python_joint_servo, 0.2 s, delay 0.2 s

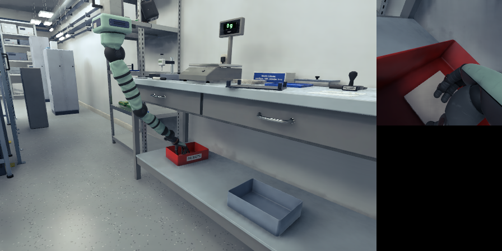R joints 0 17 38 -4 -15 -5, 517 31 42, 7 -1 -100, 99 12 6, 41, tips 15 19 125, 23 74 126, 5 75 125, -13 74 122, -39 97 106. Torso joints 5. Base. Camera -492 -1267 715, 62 74 -25, 77 -64 2
arm.servo_j([0.004, 0.305, 0.659, -0.072, -0.255, -0.089])
arm.gripper.move(0.041)
arm.move_thumb(0.015, 0.019, 0.125)
arm.move_index(0.023, 0.074, 0.126)
arm.move_middle(0.005, 0.075, 0.125)
arm.move_ring(-0.013, 0.074, 0.122)
arm.move_little(-0.039, 0.097, 0.106)
torso.move(0.005)
base.move(0.000, 0.000, 0.000)

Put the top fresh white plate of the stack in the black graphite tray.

arm.servo_j([-0.002, 0.263, 0.747, -0.060, -0.283, -0.086])
arm.gripper.move(0.048)
arm.move_thumb(0.015, 0.014, 0.125)
arm.move_index(0.023, 0.079, 0.126)
arm.move_middle(0.005, 0.079, 0.126)
arm.move_ring(-0.013, 0.079, 0.122)
arm.move_little(-0.039, 0.098, 0.106)
